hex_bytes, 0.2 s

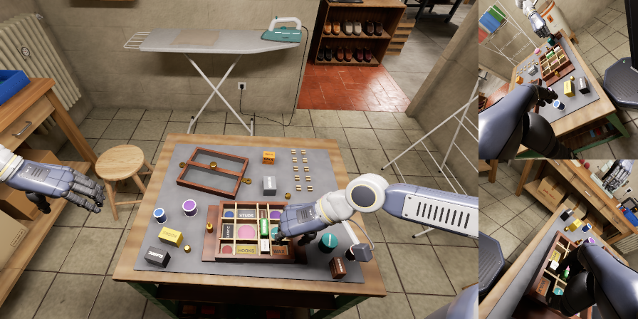R 132 577 239, 0 100 0, -100 0 2, 20, tips 15 22 124, 15 71 125, 6 42 71, -10 41 62, -21 39 56. L -396 486 283, 0 100 0, -100 0 -6, 96, tips 15 12 123, 21 -106 124, 4 -106 125, -13 -107 122, -28 -104 102. Base. Camera 697, 0 74 67, 100 0 0

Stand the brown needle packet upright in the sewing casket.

89D5608038037F67D3CA280080080080080080080380D8178017FF8157FA80180E8057F67FA800800800000800800800800800800800800800800800800800800800800800800
